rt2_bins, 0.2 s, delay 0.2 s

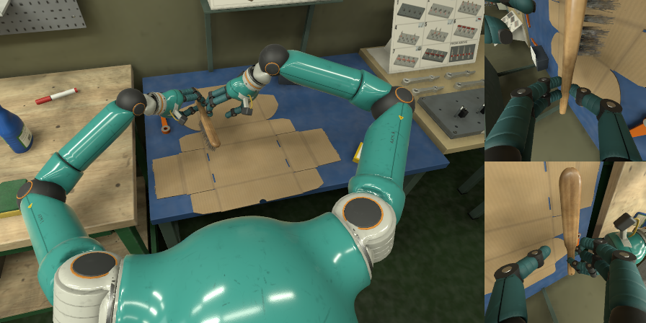R 540 -56 1015, 26 52 -81, -8 85 52, 45, tips 0 -31 145, 12 30 146, -12 30 146. L 625 -2 978, 44 -73 -52, -7 55 -83, 7, tips 0 13 144, 12 -12 146, -12 -11 146. Base. Camera -112 53 1608, 60 -17 -78, -24 -97 3

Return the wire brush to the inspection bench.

0 128 128 128 128 128 128 165 128 128 128 128 128 128 128 128 128 128 128 128 128 128 128 255 128 128 128 128 128 128 128 128 128 128 128 128
